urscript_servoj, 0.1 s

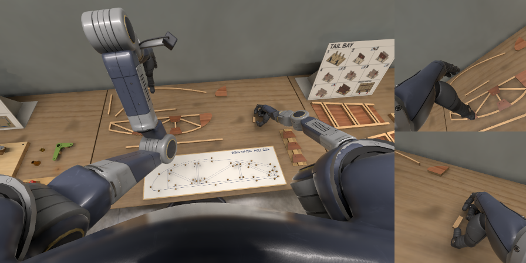R joints 78 62 -118 63 135 -22 -42, 499 -374 20, 8 44 -89, 100 -7 5, 29, tips 16 17 107, 16 77 107, 6 44 74, -10 41 66, -22 39 59. L joints -30 50 17 106 -24 -115 -4, 506 105 353, 0 0 -100, -100 0 0, 96, tips 15 12 123, 21 -106 124, 4 -106 125, -13 -107 122, -28 -104 102. Torso joints 735. Base. Head -6 63. Camera 97 -8 715, 45 -4 -89, -10 -100 0
servoj([1.3655, 1.0813, -2.0537, 1.1056, 2.3580, -0.3912, -0.7346]) # right
rq_move(179) # right
set_thumb([0.016, 0.017, 0.107]) # right
set_index([0.016, 0.077, 0.107]) # right
set_middle([0.006, 0.044, 0.074]) # right
set_ring([-0.010, 0.041, 0.066]) # right
set_little([-0.022, 0.039, 0.059]) # right
servoj([-0.5216, 0.8753, 0.3015, 1.8515, -0.4201, -2.0073, -0.0674]) # left
rq_move(0) # left
set_thumb([0.015, 0.012, 0.123]) # left
set_index([0.021, -0.106, 0.124]) # left
set_middle([0.004, -0.106, 0.125]) # left
set_ring([-0.013, -0.107, 0.122]) # left
set_little([-0.028, -0.104, 0.102]) # left
set_torso([0.735])
set_base([0.000, 0.000, 0.0000])
set_head([-0.0990, 1.0988])

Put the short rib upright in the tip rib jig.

servoj([1.3728, 1.1067, -2.1178, 1.1568, 2.3722, -0.2776, -0.5893]) # right
rq_move(178) # right
set_index([0.016, 0.076, 0.107]) # right
set_middle([0.006, 0.044, 0.073]) # right
set_ring([-0.010, 0.041, 0.065]) # right
set_little([-0.021, 0.039, 0.059]) # right
